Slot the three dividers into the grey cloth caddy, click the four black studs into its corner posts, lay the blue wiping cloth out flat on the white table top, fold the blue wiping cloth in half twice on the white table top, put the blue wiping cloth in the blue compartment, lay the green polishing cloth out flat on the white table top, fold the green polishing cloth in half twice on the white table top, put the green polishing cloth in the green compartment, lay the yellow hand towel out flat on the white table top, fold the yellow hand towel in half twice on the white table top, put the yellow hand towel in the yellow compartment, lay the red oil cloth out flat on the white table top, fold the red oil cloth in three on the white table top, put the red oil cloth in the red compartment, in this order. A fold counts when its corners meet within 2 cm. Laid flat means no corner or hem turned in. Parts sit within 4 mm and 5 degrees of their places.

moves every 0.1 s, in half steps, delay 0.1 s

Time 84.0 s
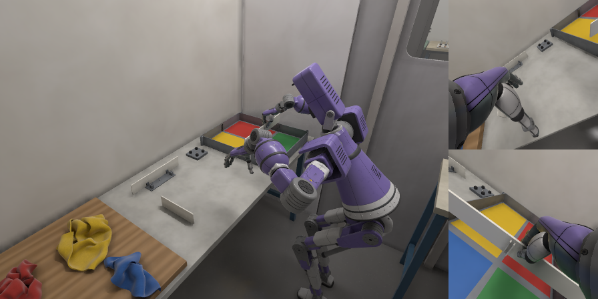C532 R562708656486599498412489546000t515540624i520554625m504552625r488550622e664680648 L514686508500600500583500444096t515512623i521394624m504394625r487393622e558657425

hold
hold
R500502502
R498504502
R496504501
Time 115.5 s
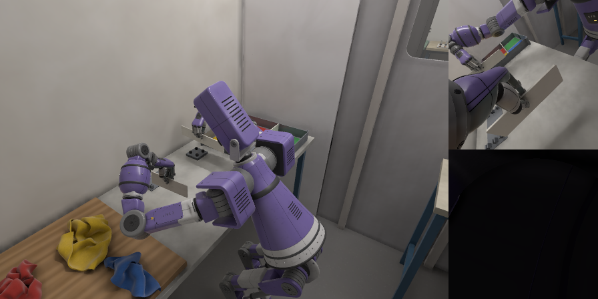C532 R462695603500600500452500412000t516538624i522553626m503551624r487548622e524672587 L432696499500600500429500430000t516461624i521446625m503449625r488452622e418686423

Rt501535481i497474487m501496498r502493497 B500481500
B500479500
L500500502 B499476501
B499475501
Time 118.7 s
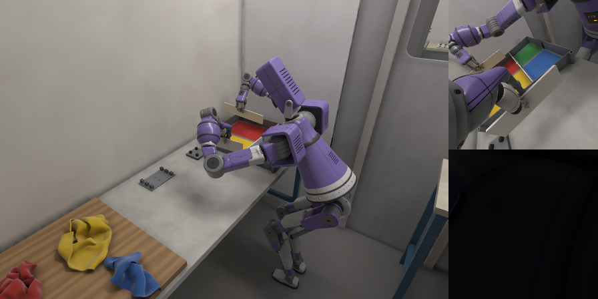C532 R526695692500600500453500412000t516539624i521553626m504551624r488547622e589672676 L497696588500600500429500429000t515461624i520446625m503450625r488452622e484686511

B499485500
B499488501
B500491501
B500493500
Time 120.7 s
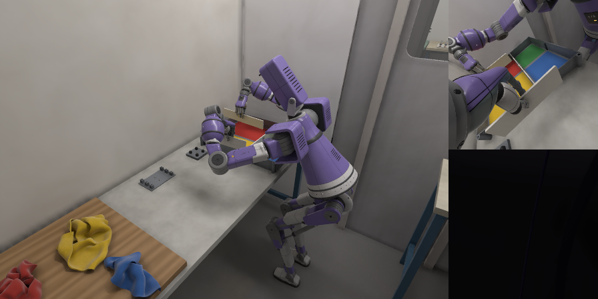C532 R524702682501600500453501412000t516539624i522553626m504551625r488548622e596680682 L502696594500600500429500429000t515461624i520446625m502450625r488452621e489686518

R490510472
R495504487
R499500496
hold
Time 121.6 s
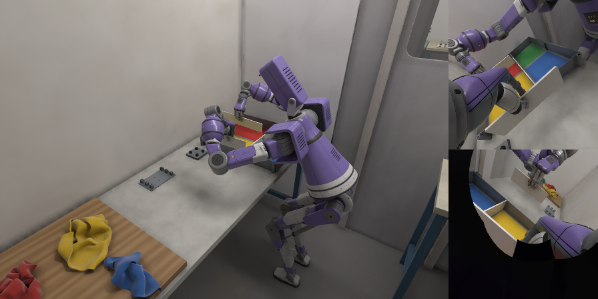C532 R523704677501600500453500412000t516539624i522553626m504551625r488548622e596681682 L502696594500600500429500429000t515461624i520446625m502450625r487452621e489686518

Re516460509
Re514462507
Re512460506
Re509460504 Lt496469484m504513492
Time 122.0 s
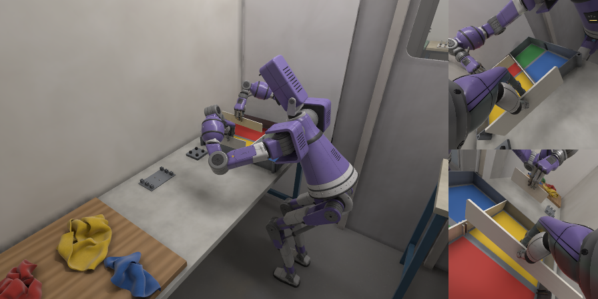C532 R523704677501600500453500412000t516539624i522553626m504551625r488548622e599672684 L502696594500600500429500429000t515461624i520446625m502450625r487452621e489686518

R500500500e509462502
Re506462501
Re504462499
hold
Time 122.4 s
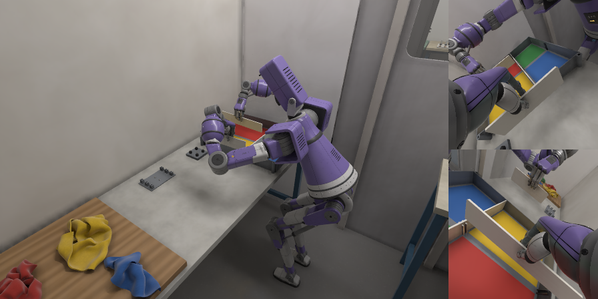C532 R523704677501600500453500412000t516539624i522553626m504551625r488548622e601664685 L502696594500600500429500429000t514461624i520446625m502450625r487452621e489686518

hold
hold
hold
R500502502
R500504502498498502500
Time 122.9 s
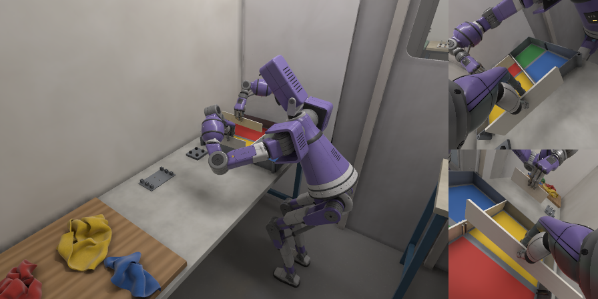C532 R522704677500600500453500412000t516539624i522553626m504551625r488548622e601661685 L502696594500600500429500429000t514461624i520446625m502450625r487452621e489686518

R500506500497498503500m501496498r501492495
R500508500497498503500
R502510500496498501500
R502512500494498501500m500497498r502494496
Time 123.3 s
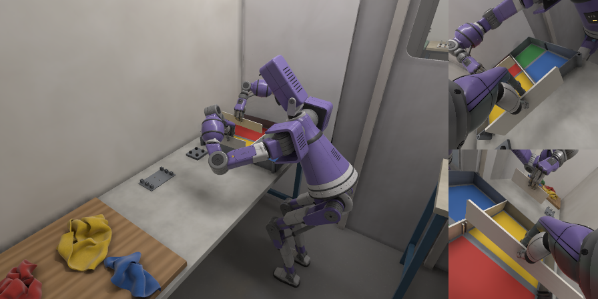C532 R522706677499600498454498411000t516539624i522553626m505551625r487547622e602663685 L502696594500600500429500429000t514461624i520446625m502450625r487452621e489686518

R500510500
R500508500497498503500
R502508498497498503500e502500502
R504510499496498501500 Lm503513492r500501500
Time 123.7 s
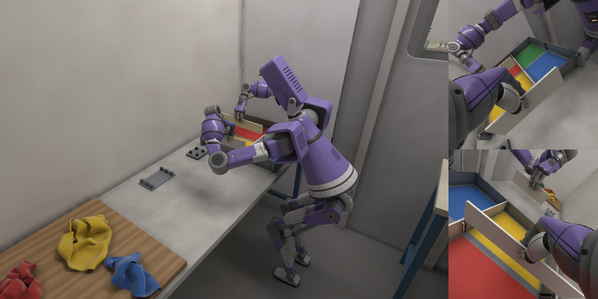C532 R523708676498600495456494411000t516539624i522553626m504552624r488548621e602664685 L502696594500600500429500429000t514461624i520446625m502450625r487452621e489686518

R504510499
R500510500
R500508500 Lm501510494r501503499
R500504500
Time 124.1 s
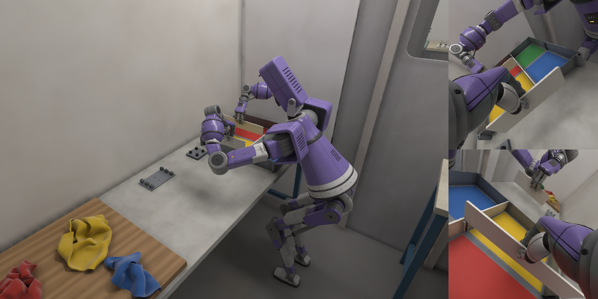C532 R523710676497600493456493410000t516539624i522553626m504552624r488548621e602665685 L502696594500600500429500429000t514462624i520447625m505449625r487451622e489687518

Li499522488m499509495r501504498
Lm498508496r501505498
hold
Lm500511494
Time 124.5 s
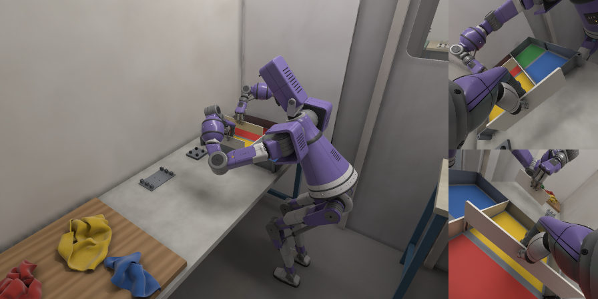C532 R523711676497600493457493410000t516539624i522553626m504552624r488548621e602665685 L502696594500600500429500429000t513462624i520448625m505449625r487450623e489687518

hold
hold
R500500500 Lt498468484i499521489m501512493
hold
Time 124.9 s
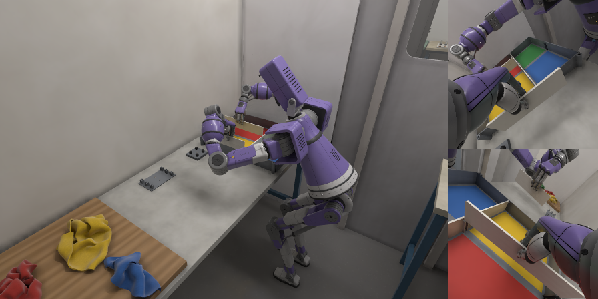C532 R523711676497600493457493410000t516539624i522553626m504552624r488548621e602665685 L502696594500600500429500429000t513462624i520448625m503449625r486450623e489687518

R500500498500502498500 Lt499468484m503513493
R500502498 Lm504513492r501504498
hold
hold
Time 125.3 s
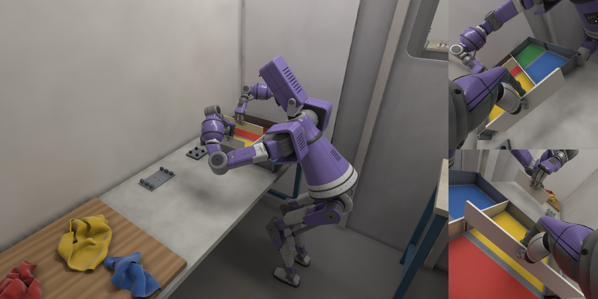C532 R523711676498600493456493411000t516539624i522553626m504552624r488548621e602665685 L502696594500600500429500429000t513462624i520448625m502450625r487451623e489687518

R502500500
R502500498500502498500
Lm503512493
R500500498
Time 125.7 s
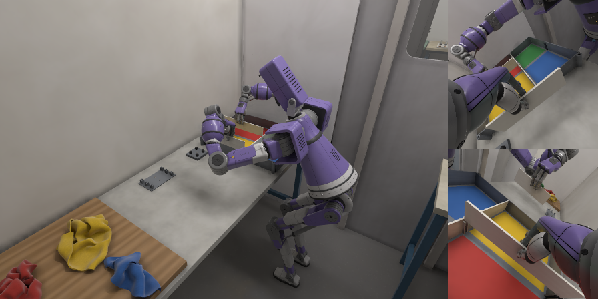C532 R523712676499600493455493411000t516539624i522553626m504552624r488548621e602666685 L502696594500600500429500429000t513462624i520448625m502449625r486451622e489687518

hold
hold
R500502500t499533483i496472485
hold
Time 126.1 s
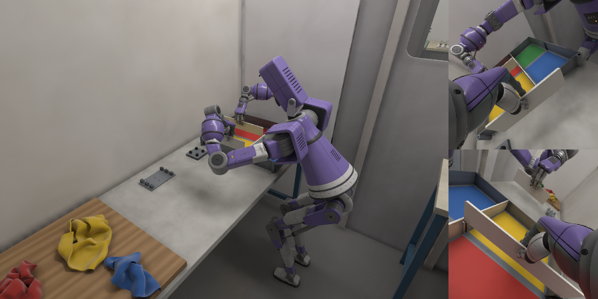C532 R523712676499600493455493411000t515539624i522553626m504552624r488548621e602665685 L502696594500600500429500429000t513462624i520448625m502450625r486451622e489687518

R500500502500502500500
R500500502
hold
R500502500 Lt500467484m504513493r501504498
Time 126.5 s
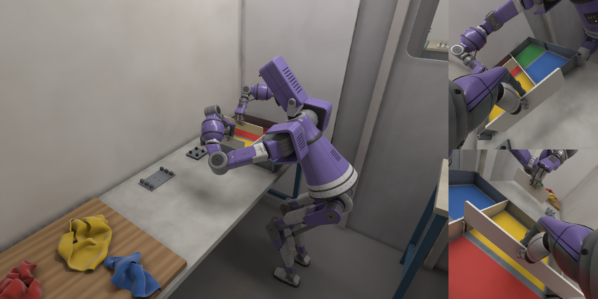C532 R523712676499600493454493411000t515539624i522553626m504552624r488548621e602666685 L502696594500600500429500429000t513462624i520448625m502450625r486451622e489687518

R500504500
R500506500
R500506500
R500506500
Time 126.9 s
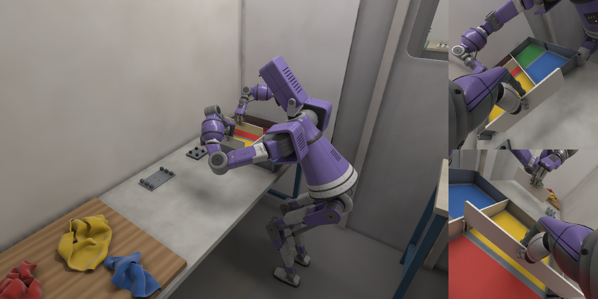C532 R523713676499600493454493411000t515539624i522553626m504552624r488548621e602666685 L502696594500600500429500429000t513462624i520448625m502450625r486451622e489687518

R500506500
R500506500
R500506500
R500506500
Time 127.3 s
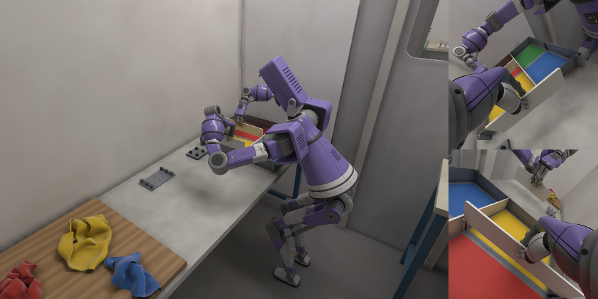C532 R523715676499600493454493411000t515539624i522553626m504552624r488548621e602667685 L502696594500600500429500429000t513462624i520448625m502450625r486451622e489687518

hold
hold
hold
R502504498 Lt501467483
R502508498
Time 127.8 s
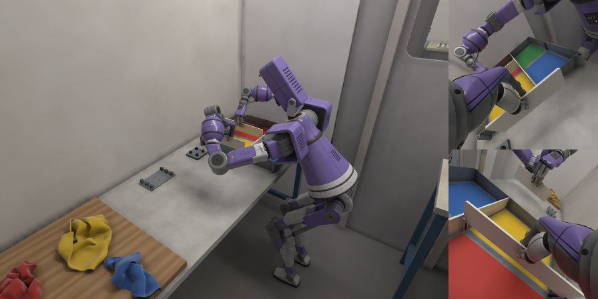C532 R523715676499600493454493411000t515539624i522553626m504552624r488548621e602667685 L502696594500600500429500429000t513462624i520448625m502450625r486451622e489687518

R502512500
R500514500
R500516500
R500518498
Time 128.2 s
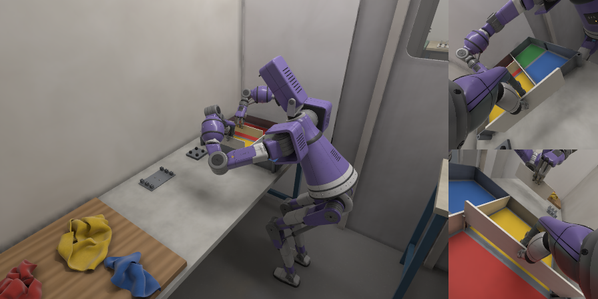C532 R523718676499600493454493411000t515539624i522553626m504552624r488548621e602669685 L502696594500600500429500429000t513462624i520448625m502450625r486451622e489687518

R502518500
R502518500
R502518500t501533483m500497499e500500498
R500518500
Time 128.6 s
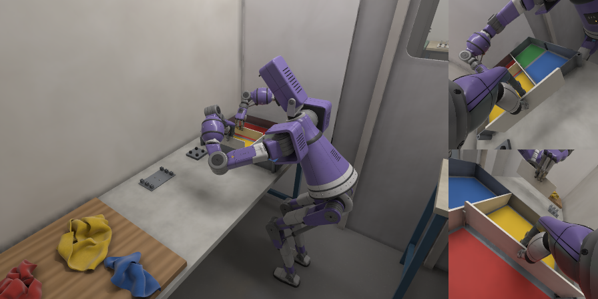C532 R523723676499600493454493411000t515538624i522553626m504552624r488548621e602670685 L502696594500600500429500429000t513462624i520448625m502450625r486451622e489687518

R500520500
R500520500
R500516500
R502516500
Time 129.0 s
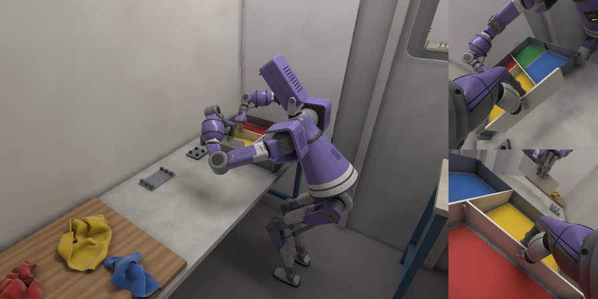C532 R523727676499600493454493411000t515539624i522553626m504552625r488548621e602671685 L502696594500600499429500429000t513462624i520448625m502450625r486451622e490686518

R502512500
R502514500
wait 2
Rt500518493i498485494m500498499r501497498
R504510499t501500500i500499500m500499500r500499500
R502506500t500499500i500501500m500501500r500501500
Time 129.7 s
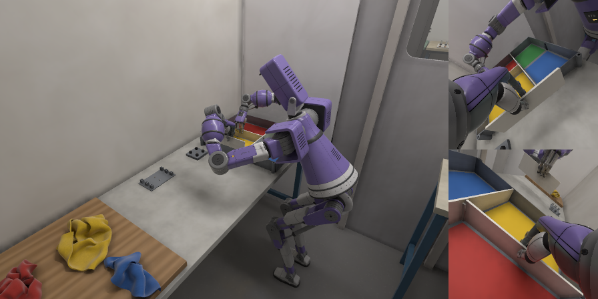C532 R523727676498600493454493411000t515538624i522553626m504552625r488549621e602672685 L502696594500600500429500429000t513462624i520448625m502450625r486451622e490686518

R502504502
R500498500i500501500m500501500r500501500
R502496500t500500499i500505501m500502500r500502500 Lt502467483i499520489r501505498
Rt500494499i500511500m500508500r500510500
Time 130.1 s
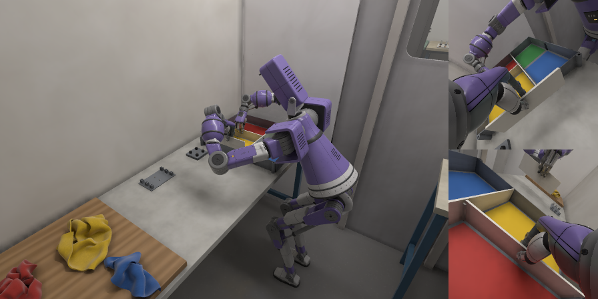C532 R523728676499600493454493411003t516535625i522553626m504553625r488550621e602672685 L502696594500600500429500429000t513462624i520448625m502450625r486451622e489686518

Rt500488499i500514497m500513500r500517501
Ri500511497m500512501r500514500 Lt501467483r501503498
Rt499495501i500507499r500509500
R500498500t500500501
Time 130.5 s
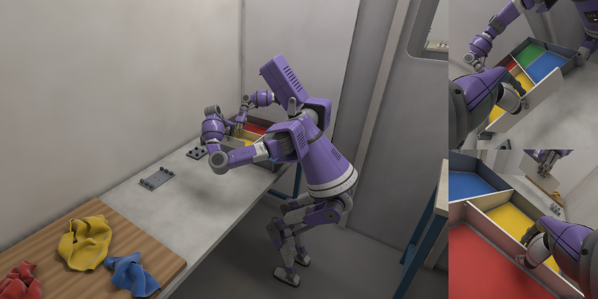C532 R524727676499600493454493411024t515526624i521565624m504564625r488564622e602672685 L502696594500600500429500429000t514462624i521448625m502450625r486452622e490686518

R500488500t500502501i500500501m500501500
R500476500
R500464500t500501500
R500454500
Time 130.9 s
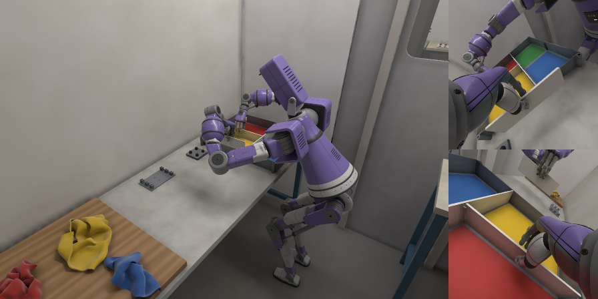C532 R524725676499600493454493411027t515526625i521568625m504567625r487567622e602671685 L502696594500600500429500429000t514462624i521448625m502450625r486452622e490686518

R501452504500504500500e505474503
R502454510500508500500t500499500i500501500m500501500r500501500
R505462513502518498500
R507468515502526498500m500502500r500502500
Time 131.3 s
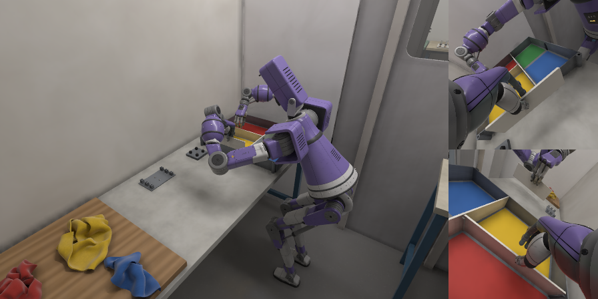C532 R524715677499600493451493413026t515526625i521567626m504567625r487568622e604667685 L502696594500600500429500429000t514462624i521448625m502450625r486452622e489686518

R510472518502532500500i500501500m500501500
R509472521504532499500t500499500i500501500m500501500
R509470521504532499500r500501500
R509468521502532498500t500498500i500502500m500501500r500501500
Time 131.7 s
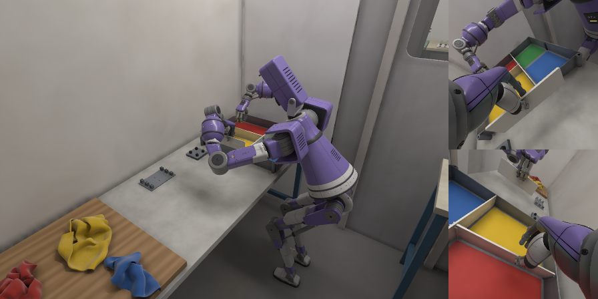C532 R526708681499600495433496426029t515525625i521569626m504569625r487570622e611663686 L502696594500600500429500429000t514462624i521448625m502450625r486452622e489686518

R509466523502534498500m500501500r500501500e531478501
R509470523502532500500m500502500r500501500
R509472523502532500500r500501500
R511474522503532497500t500499500i500501500r500502500
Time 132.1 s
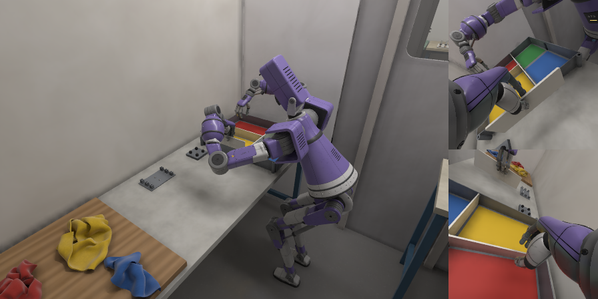C532 R528701685499600497417497444032t515523625i521571626m504570625r487571622e618659687 L502696594500600500429500429000t514462624i521448625m502450625r486452622e489686518

R512474524504532499500m500501500r500501500
R512476526504532499500t500499500
R514480526502532500500
R516484525500532498500
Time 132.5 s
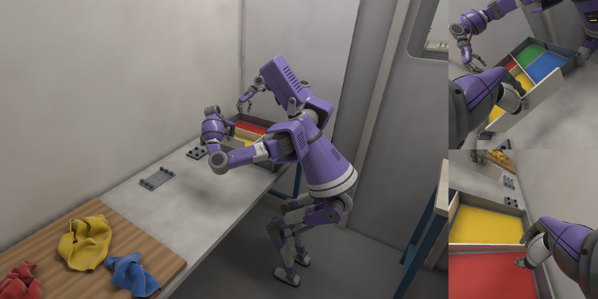C532 R530695691500600500406500466034t515523625i521571626m504572626r487572622e623657686 L502696594500600500429500429000t514462624i521448625m502450625r486452622e489686518

R516484527500532500500
R517486529500532500500e523486495
R517486531500532500500
R519486531500532500500
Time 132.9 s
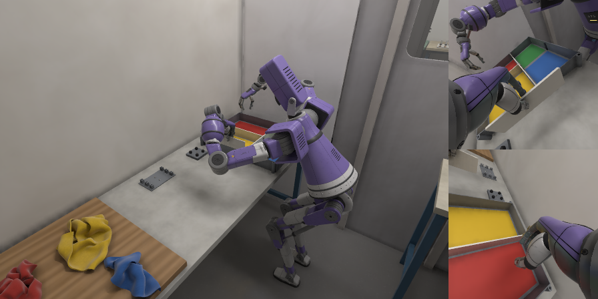C532 R534692697500600500401500490034t515522625i521571626m504572626r487572622e628655685 L502696594500600500429500429000t514462624i521448625m502450625r486452622e489686518

R520488533500532500500
R520490533502534500500
R517490531502532500500
R517490531500532500500
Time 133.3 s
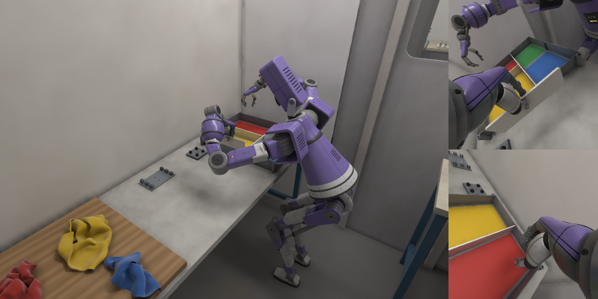C532 R538689704500600500401500515034t515522625i521571626m504572626r487572622e633655685 L502696594500600500429500429000t514462624i521448625m502450625r486452622e489686518

R518490533500532500500
R520490533500532500500
R520490533500534500500
R517492531502532500500
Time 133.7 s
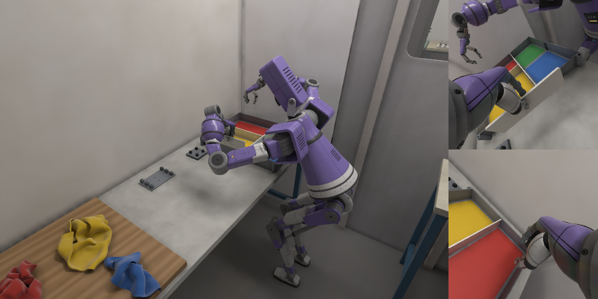C532 R542687711500600500408500539034t515522625i521571626m504572626r487572622e635655684 L502696594500600500429500429000t514462624i521448625m502450625r486452622e489686518

R514494526502524500500
R512496518500518500500 Li499520490m503512493r502504498
hold
R500498502 Lt501466483m502510494r502505497
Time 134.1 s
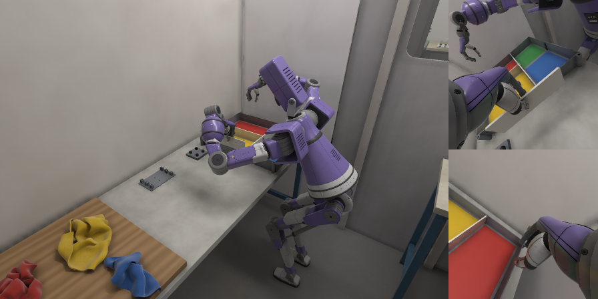C532 R545686716500600500417500556034t515522625i521571626m504572626r487572622e636655684 L502696594500600500429500429000t514462624i520448625m503450625r487452622e489686518

Li500520490m499505497r501506497
R500500500
Lm500508496r501504498 B499500500
B492501500
